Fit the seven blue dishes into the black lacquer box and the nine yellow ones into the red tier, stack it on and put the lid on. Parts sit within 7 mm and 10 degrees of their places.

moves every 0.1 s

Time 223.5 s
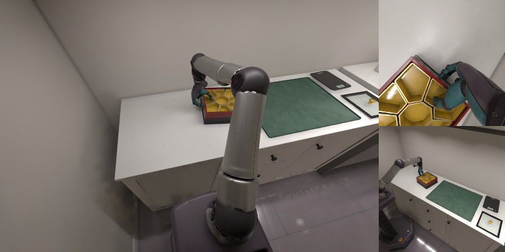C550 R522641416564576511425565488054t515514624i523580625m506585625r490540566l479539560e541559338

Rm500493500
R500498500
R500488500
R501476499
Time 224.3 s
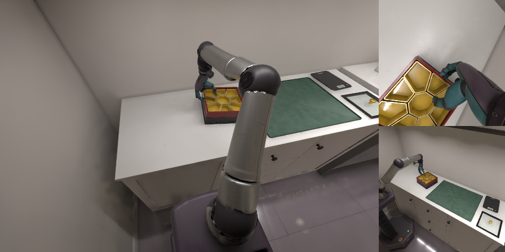C550 R528628414559581507420559493060t515514624i524589625m506589626r490540566l479539560e545555334

R584491483499517513500i500491500m500492499
R594498481500518514500i500488500m500488499
R594500480500519514500i500490500m500485499
R587501480501519515500i500499500m500496500
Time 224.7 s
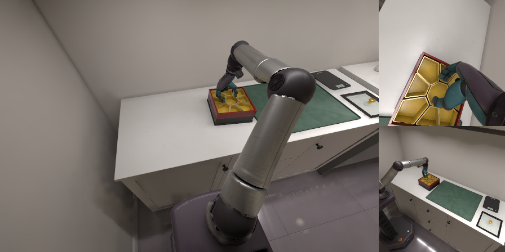C550 R555627409546589496412546509049t515514624i524577625m506578625r490540566l479539560e560553326

R585500481502518515500i500502500m500501500
R587499480503518515500
R588501478504518514500t500499500m500502500
R588505476504519514500
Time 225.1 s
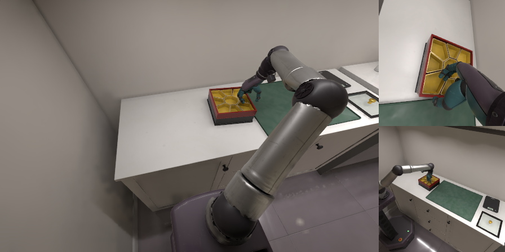C550 R582628403529595491409531528051t515514624i524580625m506580625r490540566l479539560e574555319

R585512475505519514500
R582518475506518514500e546527477
R577523476506517513500e544531478
R572526477506517512500
